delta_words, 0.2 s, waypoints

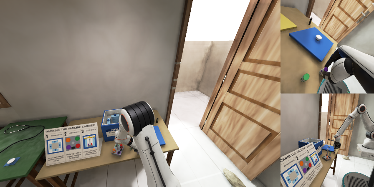R -14 836 502, 0 100 0, 96 0 29, 4, tips 22 48 176, 23 84 178, 9 62 96, -14 57 86, -30 57 77. Base. Camera 899, 0 47 88, 100 0 0

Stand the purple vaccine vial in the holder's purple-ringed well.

R left 11 up 27 ccw 1 close 4t501510497i501490497m500500497r500501497l500500499 B500500500
